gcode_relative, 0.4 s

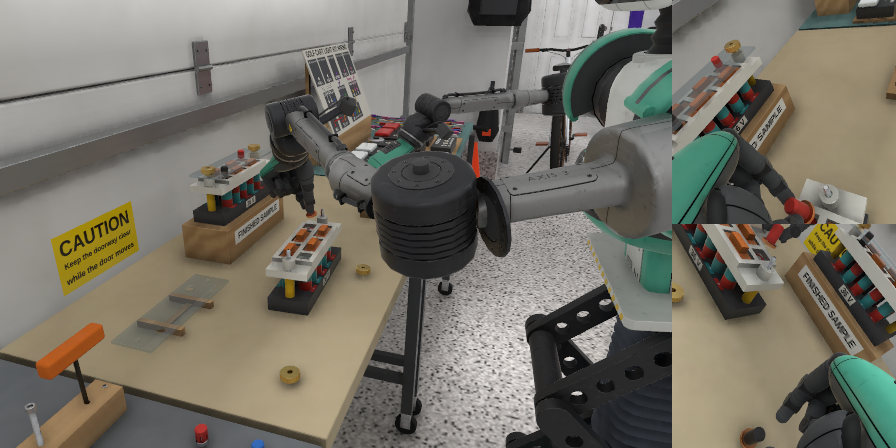R 451 -259 916, 0 0 -100, 86 50 0, 12, tips 15 28 124, 15 66 125, 6 43 74, -10 40 66, -22 39 60. L 559 -54 975, -21 -20 -96, -71 70 0, 1, tips 15 -35 124, 16 -58 125, 7 -45 64, -10 -42 57, -22 -41 52. Base. Camera 278 766 1298, 24 -89 -38, -96 -27 0

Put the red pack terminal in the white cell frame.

T2 G91 G1 X-0.1 Y-0.1 Z-0.8 A0.0 B0.0 C0.0 S0.4
T2 M100 (thumb) -0.9 5.6 2.0
T2 M100 (index) -0.9 -4.7 2.0
T2 M100 (middle) 0.0 0.0 1.0
T2 M100 (ring) 0.1 1.1 1.0
T2 M100 (little) 0.8 1.2 2.3
